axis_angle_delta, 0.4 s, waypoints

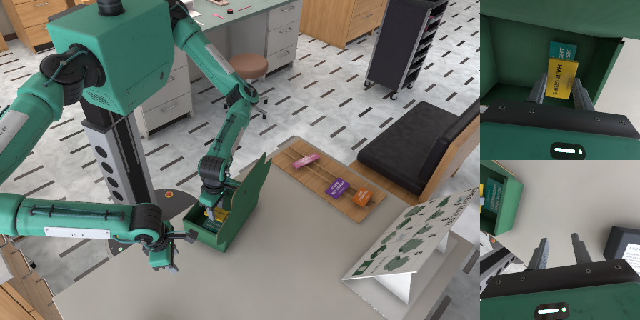R 514 -417 173, 9 17 -98, 56 -83 -9, 40. L 492 -162 85, 0 0 -100, -3 -100 0, 44. Base. Camera 894 -756 1014, -33 64 -69, 88 47 1

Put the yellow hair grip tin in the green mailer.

right position: 0.0 0.0 0.0
left position: 0.2 0.0 -5.9; rotation: -0.33 -0.66 0.67 0.2; gripper: 3.4
base: 0.0 0.0 0.0
